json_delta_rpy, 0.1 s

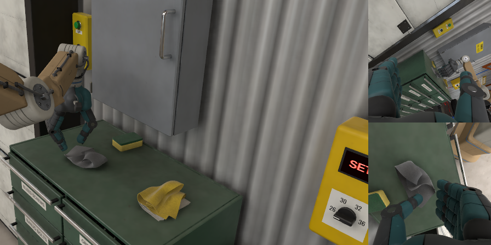R 606 -397 81, -2 4 -100, -38 92 4, 35, tips 0 -32 180, 43 29 183, 14 29 183, -14 29 183, -43 29 183. L 646 133 100, 42 -91 -3, -44 -23 87, 156, tips 0 96 180, 43 -93 184, 14 -93 184, -14 -93 184, -43 -93 184. Camera -474 -667 634, 91 -8 -40, -4 -99 9

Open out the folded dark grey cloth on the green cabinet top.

{"right": {"position": {"x": -1.4, "y": 0.6, "z": -3.1}, "rotation": {"roll": 0.2, "pitch": 0.0, "yaw": 3.6}, "grip": 0.23}}
